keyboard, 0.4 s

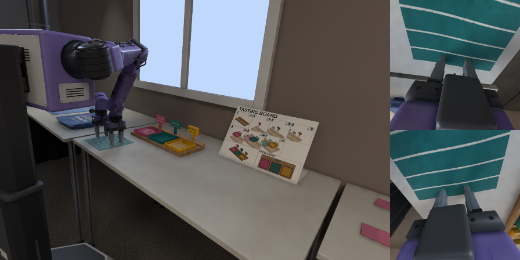R -409 451 1144, 0 100 0, 67 0 74, 43. L -537 452 1260, 0 100 0, -67 0 -75, 44. Base. Camera 473, 2 29 96, 100 -8 0

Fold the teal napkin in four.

R> d1 f9 w1 L> f8
